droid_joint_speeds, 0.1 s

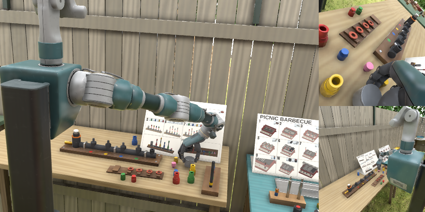R joints 66 43 -96 20 135 -90 -132, 525 -432 40, 0 0 -100, -18 98 0, 40, tips 15 18 124, 24 73 125, 7 74 125, -10 40 60, -21 40 54. Torso joints 821. Base. Camera -869 -568 745, 93 20 -30, 22 -97 5

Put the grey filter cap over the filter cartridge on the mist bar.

[0.27, 0.45, -0.03, 0.89, -0.10, 0.16, 0.44, 0.73, 0.000, 0.000, 0.000, 0.000, 0.000, 0.000, 0.000, 0.000, 0.000, 0.000, 0.004, -0.011, 0.000, 0.000, 0.000, 0.005, 0.000, 0.000, 0.00]
